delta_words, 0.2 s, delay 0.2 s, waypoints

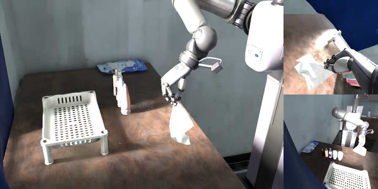R 97 423 763, 6 100 2, -97 6 -25, 0, tips 13 33 105, 21 39 105, 3 40 107, -10 38 102. Camera 1325, 0 46 89, 100 0 0

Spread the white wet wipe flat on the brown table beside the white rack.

R left 22 down 17 away 5 tipaway 1 tipright 4t502520492i495491496m501493496r500500500
